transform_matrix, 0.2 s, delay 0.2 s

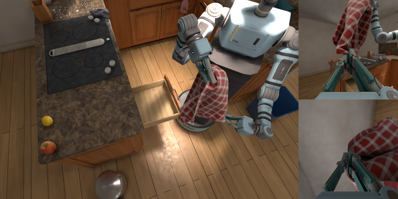R 524 -103 1461, 61 72 -34, -24 -24 -94, 2. L 517 46 1213, 20 -94 26, -98 -21 0, 3. Camera 923 -159 1970, -39 -20 -90, -45 89 0
right matrix: 0.759 -0.241 0.605 0.524 -0.651 -0.243 0.719 -0.103 -0.026 -0.939 -0.342 1.461; gripper: 0.002
left matrix: -0.061 -0.977 0.204 0.517 0.256 -0.213 -0.943 0.046 0.965 -0.005 0.264 1.213; gripper: 0.003

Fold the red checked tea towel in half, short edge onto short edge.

right matrix: 0.759 -0.241 0.605 0.524 -0.651 -0.238 0.721 -0.102 -0.029 -0.941 -0.338 1.462; gripper: 0.000
left matrix: -0.058 -0.977 0.206 0.517 0.249 -0.214 -0.945 0.048 0.967 -0.003 0.255 1.211; gripper: 0.000
